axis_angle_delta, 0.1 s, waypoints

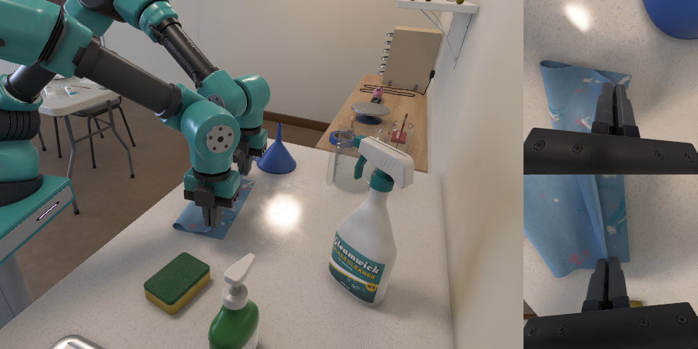R 667 -11 953, 0 0 -100, 100 -9 0, 2. L 689 199 955, -1 0 -100, 100 -9 0, 2. Camera 826 -530 1373, -11 86 -51, 99 16 5

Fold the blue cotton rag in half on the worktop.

right position: 0.9 -0.1 -1.6; rotation: -0.99 0.14 0.04 0.3; gripper: 3.6
left position: 0.9 -0.2 -1.6; rotation: 0.44 -0.86 0.26 0.6; gripper: 3.6
